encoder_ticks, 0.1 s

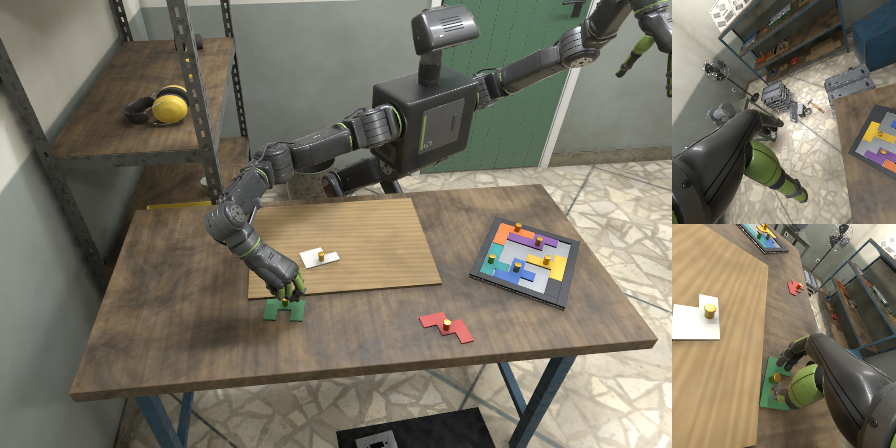R joints 121 90 -107 49 117 -93 -77, 332 -667 894, -1 0 -100, 77 64 0, 29, tips 15 25 125, 24 68 126, 6 69 125, -10 40 66, -21 39 59. L joints 129 16 -66 47 75 -108 30, 532 149 1264, 0 -1 -100, -100 0 0, 96, tips 15 12 123, 21 -106 124, 4 -106 125, -13 -107 122, -28 -104 102. Torso joints 280. Base. Camera 989 -946 1687, -64 41 -64, 54 84 -1
3421,3073,831,2607,3382,988,1174,29,15,25,125,24,68,126,6,69,125,-10,40,66,-21,39,59,3511,2228,1292,2585,2899,815,2385,96,15,12,123,21,-106,124,4,-106,125,-13,-107,122,-28,-104,102,280,0,0,2048

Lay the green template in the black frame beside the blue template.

3393,3080,815,2616,3409,1019,1157,28,15,25,125,24,68,126,6,69,125,-10,40,65,-21,39,59,3511,2228,1292,2585,2899,815,2385,96,15,12,123,21,-106,124,4,-106,125,-13,-107,122,-28,-104,102,280,0,0,2048
